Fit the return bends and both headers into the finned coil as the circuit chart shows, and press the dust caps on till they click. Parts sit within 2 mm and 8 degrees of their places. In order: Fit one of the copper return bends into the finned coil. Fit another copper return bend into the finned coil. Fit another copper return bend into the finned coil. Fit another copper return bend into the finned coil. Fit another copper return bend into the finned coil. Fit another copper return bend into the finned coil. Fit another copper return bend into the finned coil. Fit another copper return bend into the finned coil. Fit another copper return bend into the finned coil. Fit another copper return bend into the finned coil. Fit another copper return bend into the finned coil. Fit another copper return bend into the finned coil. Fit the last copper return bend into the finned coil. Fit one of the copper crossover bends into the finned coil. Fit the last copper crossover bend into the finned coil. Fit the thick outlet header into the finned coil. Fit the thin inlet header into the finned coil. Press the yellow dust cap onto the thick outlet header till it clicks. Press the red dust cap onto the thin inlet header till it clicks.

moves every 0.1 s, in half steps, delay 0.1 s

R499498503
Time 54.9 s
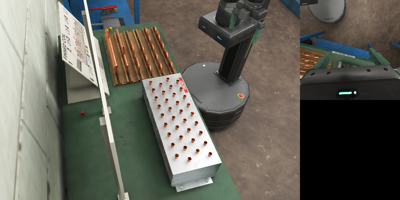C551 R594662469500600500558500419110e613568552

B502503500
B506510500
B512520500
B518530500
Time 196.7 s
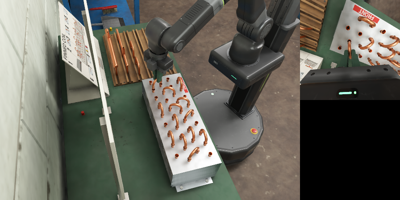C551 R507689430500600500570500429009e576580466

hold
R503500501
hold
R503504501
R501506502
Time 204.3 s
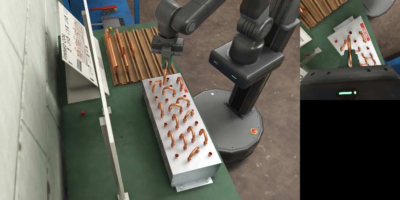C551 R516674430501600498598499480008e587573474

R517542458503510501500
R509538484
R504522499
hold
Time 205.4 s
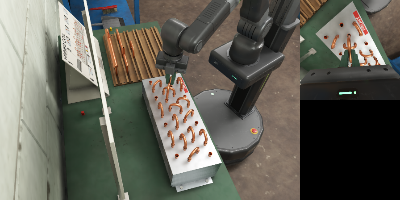C551 R519683422500600500597500474008e585576467

hold
hold
R501500502
R501504502
R501508502
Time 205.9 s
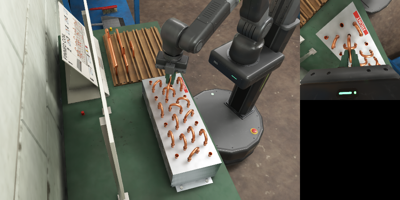C551 R519684422500600500597500474008e585576467

R501508502
R503508501
R503508501
R501510502
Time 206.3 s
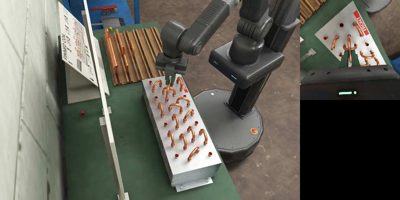C551 R519686422500600500597500474008e584577466

R501510502
R501510502501500502500
hold
hold
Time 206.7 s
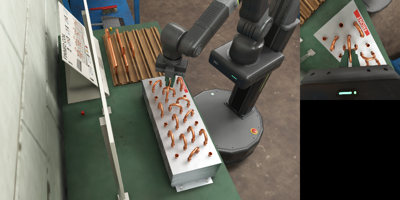C551 R519688422499600500597501474008e583577465

hold
R501498502
hold
hold
hold
R501500502500500500518
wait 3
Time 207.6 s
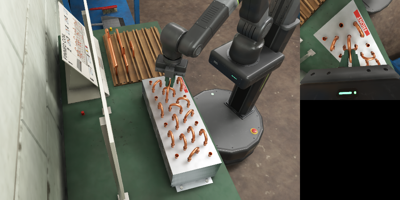C551 R519688422500600500597500474026e583578465

R503498501
hold
R503492501
R501478502
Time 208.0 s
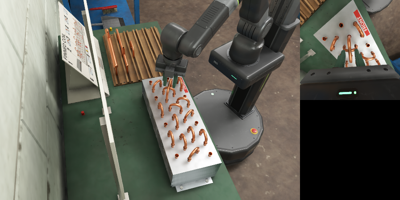C551 R519688422500600500597500474026e583577465

R498466511500498500500
R489462534499496498500
R478470557499492498500
R466488578499488498500
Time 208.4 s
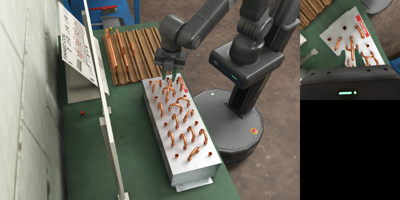C551 R517681427501600500597499476026e585576468

R461502592500486500500
R458512598500484500500
R458518598500484500500
R456522598502486499500
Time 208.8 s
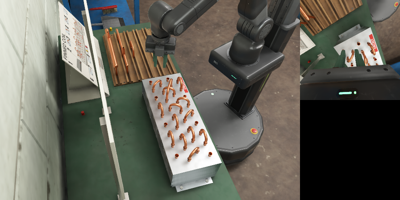C551 R507683448501600499599498488026e580575477

R458522598503486501500
R457522596501486502500
R459522595500486500500
R457522596500484500500
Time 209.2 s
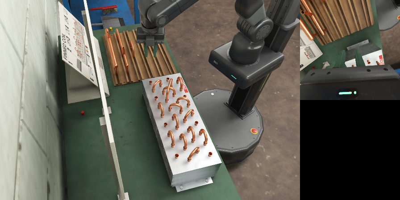C551 R499687467502600500600498497026e575576481

R457522596501484502500
R457522596501486502500
R459522595501486502500
R459524595501486502500
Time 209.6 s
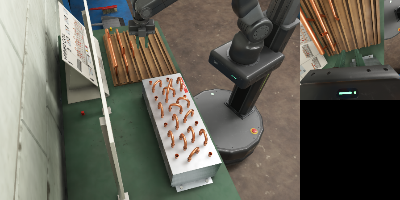C551 R490692487501600500600499509026e566580488

R459526595501486502500
R461530592501486502500
R463536587501486502500
R468544577501488502500
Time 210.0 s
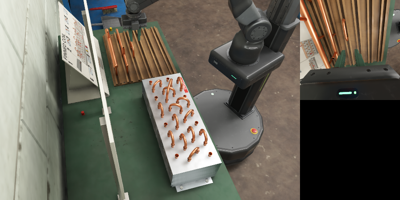C551 R480699508501600499598499520026e556585496

R475550560501490502500
R488546532
R500534511
R503516501
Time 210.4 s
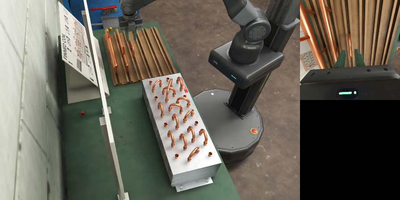C551 R476709518501600499597500525026e547592502

R502504499501500502500
R502498499
hold
hold
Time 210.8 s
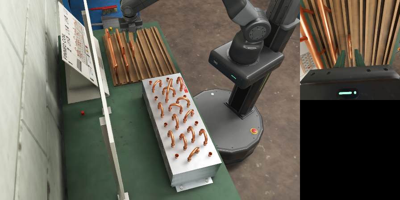C551 R476711518500600500597500525026e546593502

hold
R503498497
hold
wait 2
R502508499
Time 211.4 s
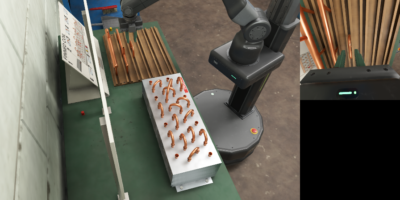C551 R476711518500600500597500525026e546593502

R504518499
R504524499
R502522499500500500474
R503514501
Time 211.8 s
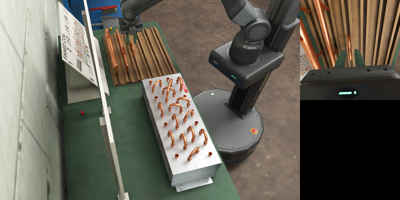C551 R476715518500600500597500525026e544594502

R503506501
hold
R502500499
hold
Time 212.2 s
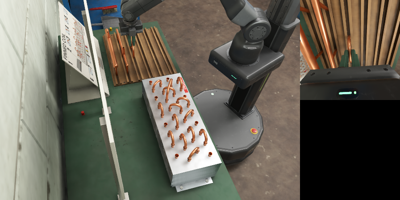C551 R476716518500600500597500525008e543596502

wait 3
R502482499
R505462496501502502500
R510444481500510500500
R517438464500520500500
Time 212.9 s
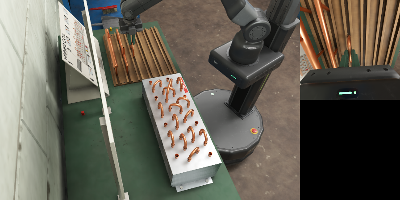C551 R476711517500600500597500524008e547592501

R522446450500528500500
R528456441500534500500
R529464439499536498500
R530466436499536498500
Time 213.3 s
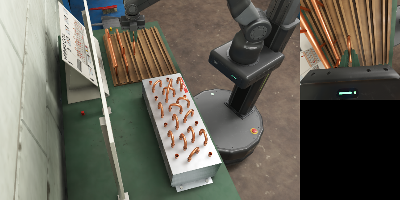C551 R480702508500600500600500505008e554587497

R529468437500536500500
R530470436500536500500
R530472436500536500500
R530474436499536498500
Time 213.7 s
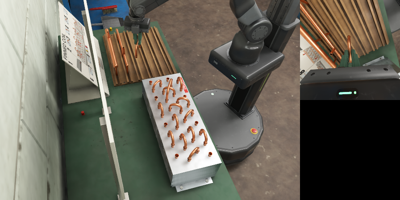C551 R486695494500600500598500478008e561582491

R530474436499536498500
R530474436500536500500
R530472436500536500500
R531474438500536500500
